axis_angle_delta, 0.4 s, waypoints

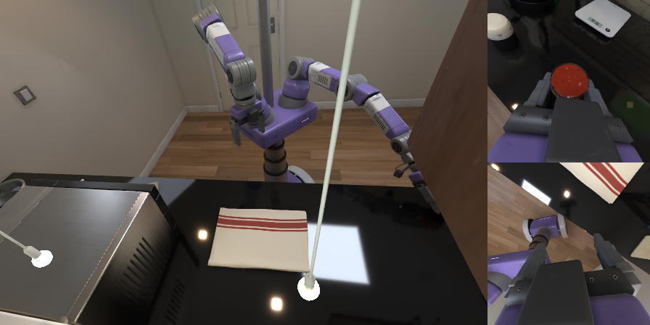R 299 -353 264, 0 0 -100, 0 -100 0, 94. L 813 38 55, 82 -14 -56, -17 -99 0, 63. Camera 865 -706 754, -64 35 -68, 58 81 -13

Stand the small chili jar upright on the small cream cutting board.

right position: -0.1 0.0 0.0; rotation: 0.07 -1.00 0.04 0.1
left position: -6.1 -4.9 3.2; rotation: -0.02 -0.02 -1.00 6.4; gripper: 5.3
